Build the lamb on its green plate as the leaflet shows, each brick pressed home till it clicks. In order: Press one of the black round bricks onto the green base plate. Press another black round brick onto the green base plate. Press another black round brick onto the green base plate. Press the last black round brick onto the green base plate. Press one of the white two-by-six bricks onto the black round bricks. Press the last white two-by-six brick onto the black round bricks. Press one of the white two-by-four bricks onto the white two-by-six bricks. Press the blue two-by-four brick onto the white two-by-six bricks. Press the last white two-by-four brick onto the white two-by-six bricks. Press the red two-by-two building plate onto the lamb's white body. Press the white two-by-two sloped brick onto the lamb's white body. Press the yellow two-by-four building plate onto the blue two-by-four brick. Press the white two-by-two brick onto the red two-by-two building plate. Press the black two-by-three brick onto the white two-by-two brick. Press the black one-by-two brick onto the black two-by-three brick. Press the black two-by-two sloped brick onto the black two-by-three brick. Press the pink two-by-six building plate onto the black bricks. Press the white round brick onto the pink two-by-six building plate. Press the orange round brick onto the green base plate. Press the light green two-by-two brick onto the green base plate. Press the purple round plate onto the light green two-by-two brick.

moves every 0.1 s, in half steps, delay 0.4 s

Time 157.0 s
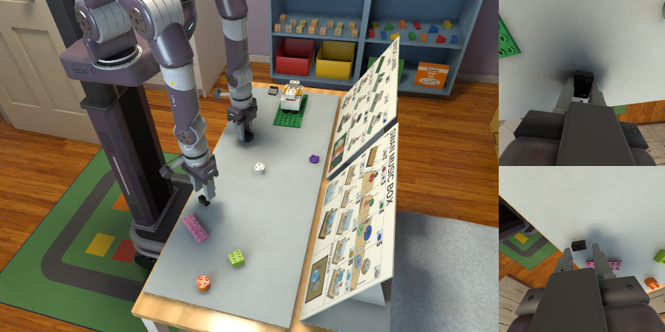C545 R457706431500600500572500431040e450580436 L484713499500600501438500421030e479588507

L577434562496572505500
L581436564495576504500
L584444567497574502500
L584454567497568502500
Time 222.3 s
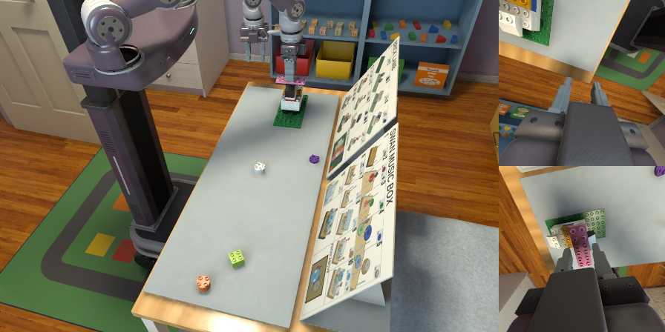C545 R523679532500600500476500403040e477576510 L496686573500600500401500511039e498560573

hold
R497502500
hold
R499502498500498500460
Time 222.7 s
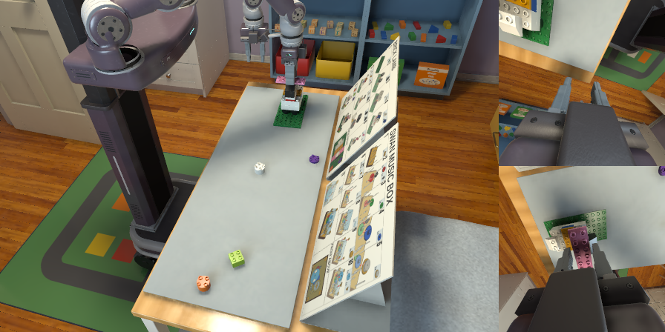C545 R524682532500600500476500403040e478578510 L496686573500600500401500511039e498560573

hold
hold
hold
hold
hold
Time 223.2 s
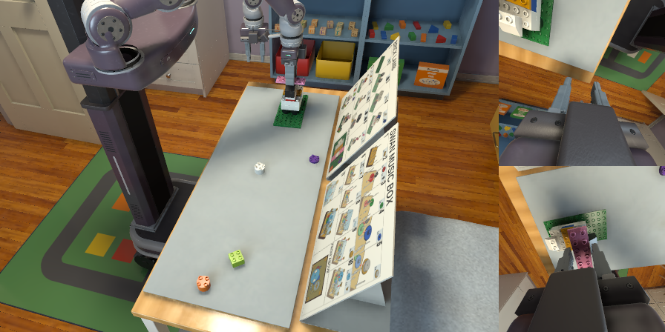C545 R524682532500600500476500403031e478579510 L496686573500600500401500511039e498560573

R497500500
R497498500
R497494500
hold
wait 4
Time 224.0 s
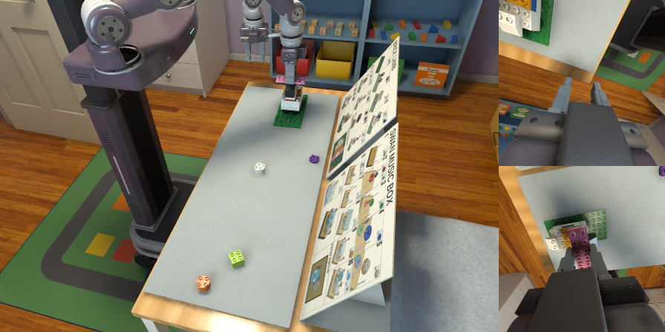C545 R524682532500600500477500403031e478578510 L496686573500600500401500511039e498560573

R499504496502502499500
R501508494
R500508497500502500500
R498506501
R493504500
hold
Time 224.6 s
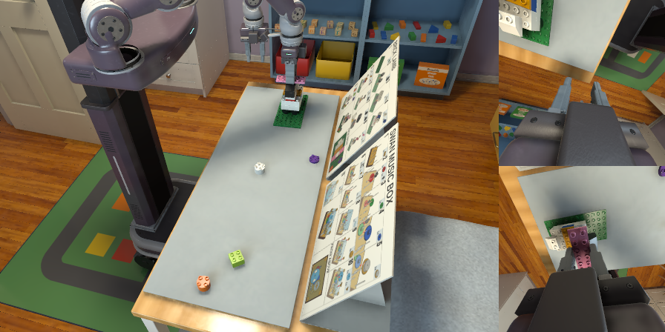C545 R524682532500600500476500403031e478578510 L496686573500600500401500511039e498560573

R495502496
R496504495
R499504496
R499506498
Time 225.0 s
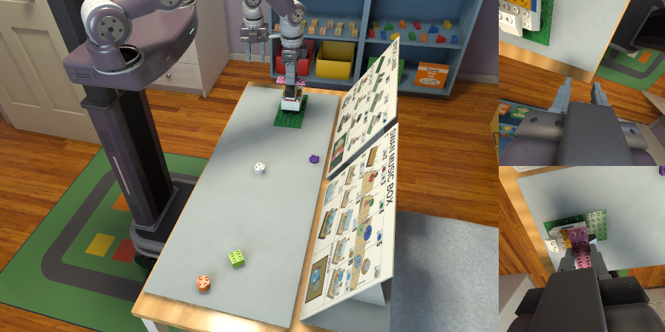C545 R524683532500600500475500403031e478578510 L496686573500600500401500512039e498560573

R497514500
R496522498
R496526498
R496526498
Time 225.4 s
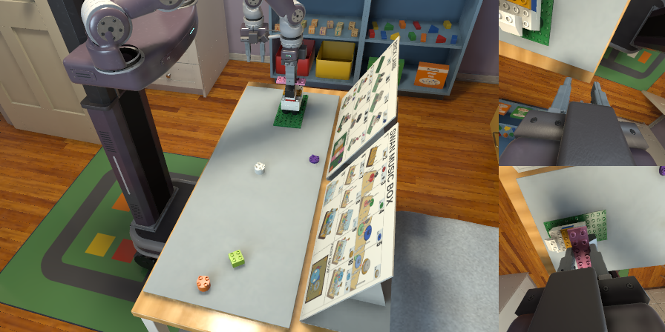C545 R524683532500600500475501403031e478579510 L496686573500600500401500511039e498560573

R496528498
R496526498
R496514498
R496504498
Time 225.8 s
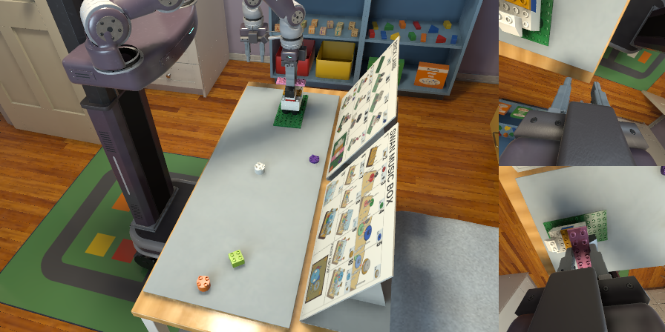C545 R524684532501600501475501403031e478580510 L496686573500600500401500512039e498560573

R496502498
hold
hold
hold
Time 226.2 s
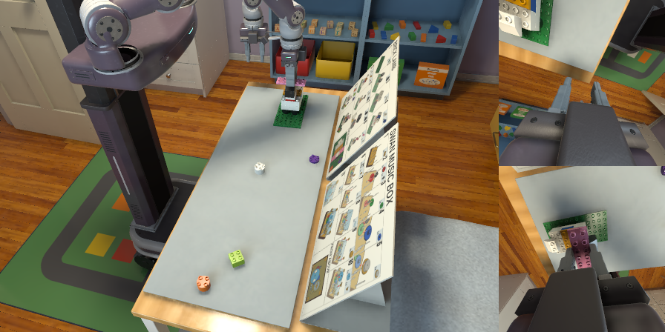C545 R524684532501600500475501403031e478580510 L496686573500600500401500511039e498560573

R496502498500500500514 L497502500500500500506
hold
hold
hold
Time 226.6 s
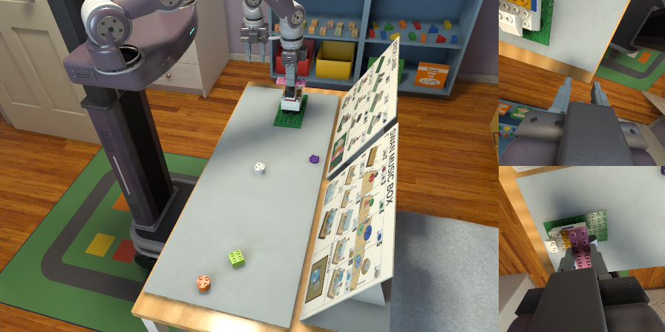C545 R524684532501600500475501403031e478579510 L496686573500600500401500511039e498560573

R499498498 L498500497
R496482495 L497494490501500502500
R492466483 L496490475501502504500
R477464444500496500500 L495490451502506509500
R460474402500494500500 L494494429503508510500
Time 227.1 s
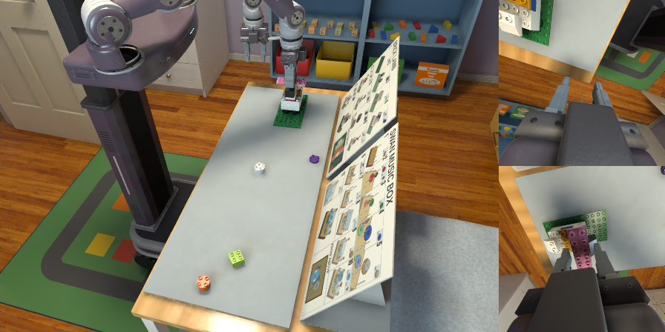C545 R524684532500600500475500403045e478579510 L496686573500600500401500511045e498560573

R450490375500492500500 L497500414500510507500
R445504366498492501500 L500506412501510502500e475500421
R445512366498492501500e496478458 L502508413500512500500e468502426
R445514369498490501500e502474420 L503508415500512500500e467502430
